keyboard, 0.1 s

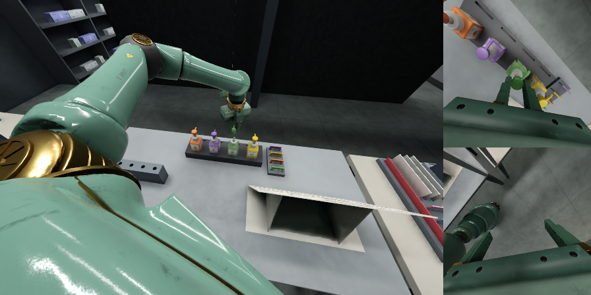R 550 199 -328, 0 100 0, 77 0 -63, 110. L 54 444 496, -1 100 1, 94 1 35, 24. Base. Head 39 49. Camera 638, 0 75 66, 100 0 0

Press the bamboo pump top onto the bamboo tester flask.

L> d1 f2 s1 x24
